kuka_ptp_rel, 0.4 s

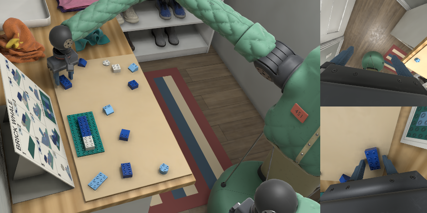R joints -35 106 22 87 104 -77 -87, 690 -768 37, 0 0 -100, 100 1 0, 50. L joints 101 43 -81 107 -77 103 -114, 719 150 241, 0 0 -100, 0 -100 0, 110. Torso joints 455. Camera 1238 229 1134, -52 -45 -73, -75 64 14

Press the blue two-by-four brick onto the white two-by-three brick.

R: PTP_REL {A1 -0.61, A2 0.07, A3 -0.08, A4 0.05, A5 0.00, A6 0.71, A7 0.07}
